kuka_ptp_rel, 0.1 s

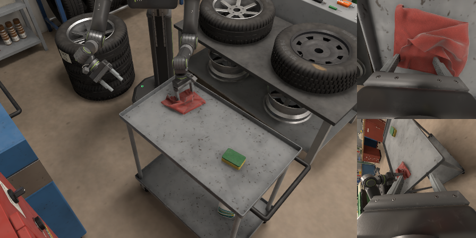R joints 34 16 80 62 -84 5, 641 -140 948, 29 73 -62, 26 -68 -68, 70. L joints 27 -1 82 -6 -104 50, 555 205 802, 7 11 -99, 71 -71 -3, 91. Torso joints 746. Camera 1772 280 2001, -65 -6 -76, -6 100 -3

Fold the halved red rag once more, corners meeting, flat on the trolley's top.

L: GRIP(99.6)
